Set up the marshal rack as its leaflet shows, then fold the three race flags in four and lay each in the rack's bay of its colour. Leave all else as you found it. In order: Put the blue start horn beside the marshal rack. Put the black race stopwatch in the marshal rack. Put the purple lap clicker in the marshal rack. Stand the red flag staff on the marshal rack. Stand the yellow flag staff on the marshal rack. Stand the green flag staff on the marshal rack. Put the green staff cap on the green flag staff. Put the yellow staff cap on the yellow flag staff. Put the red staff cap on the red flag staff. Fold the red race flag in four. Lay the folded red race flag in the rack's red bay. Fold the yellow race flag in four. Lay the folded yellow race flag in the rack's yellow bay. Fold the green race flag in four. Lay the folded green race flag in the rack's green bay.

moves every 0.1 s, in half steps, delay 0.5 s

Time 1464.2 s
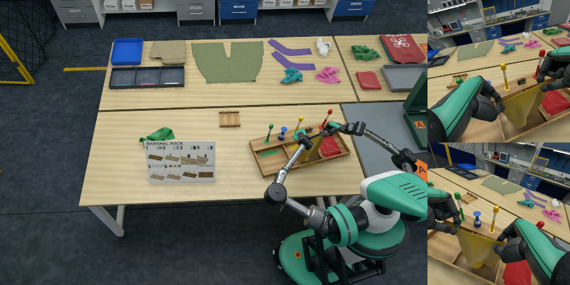C558 R662865491460591488472500596000t515543622i517554624m507545563r490543556l478542551e762858446 L633865482541591512528500404000t515461623i517447625m506455563r490457556l478458551e572829382

hold
hold
hold
R504486495 L502484494
R505472491 L503470490
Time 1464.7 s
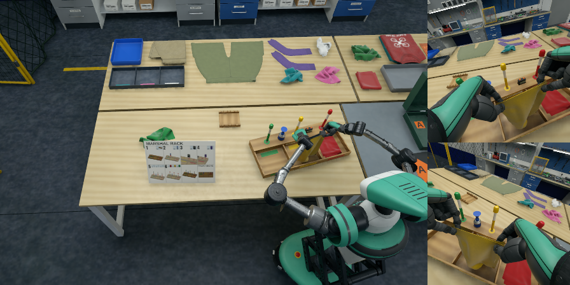C558 R662865491460591488472500596000t515543622i517554624m507545563r490543556l478542551e762858446 L633865482541591512528500404000t515461623i517447625m506455563r490457556l478458551e572829382

R506464487 L503462489e500478494
R504464487 L503464489e500480494
R504464487 L502466488
R505466485 L502468486
R509478476 L507478475
R512488466 L511488464
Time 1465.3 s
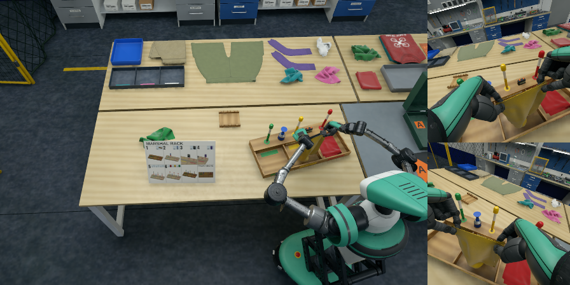C558 R663863490460591488472500596000t515543622i517554624m507545563r490543556l478542551e762857447 L633863481541591512528500404000t515461623i517447625m506455563r490457556l478458551e572829382

R514496460 L513494458
R513498458 L513496458
R510498459 L510496459
R510496459 L510496459
R512496460 L513496458
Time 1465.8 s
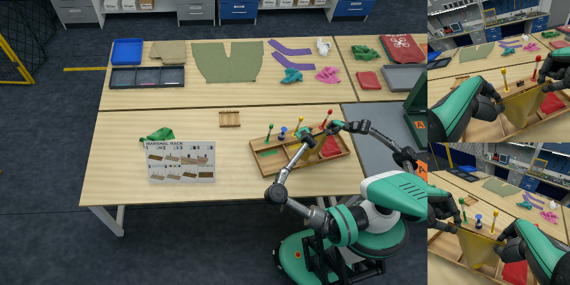C558 R664855486460591488472500596000t515543622i517554624m507545563r490543556l478542551e762854447 L634855478541591512528500404000t515461623i517447625m506455563r490457556l478458551e571825380

R512500460 L515500458
R511512470 L512510468
R508524480 L506524481e495502488
R504532487 L504532487
R503534489e519510491 L504532487
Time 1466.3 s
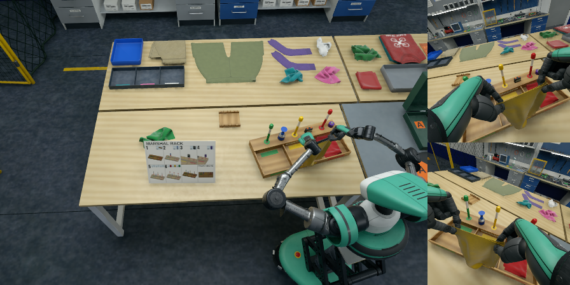C558 R667854475460591488472500596000t515543622i517554624m507545563r490543556l478542551e766855446 L637854467541591513528501404000t515461623i517447625m506455563r490457556l478458551e568825374

R503532489e519510491 L505534485
R503530490e517512493 L501532490
R498522508504500501500 L498524508502500501500
R491516529506500502500 L491516529506500502500
R487510542508500502500 L487510542508500502500
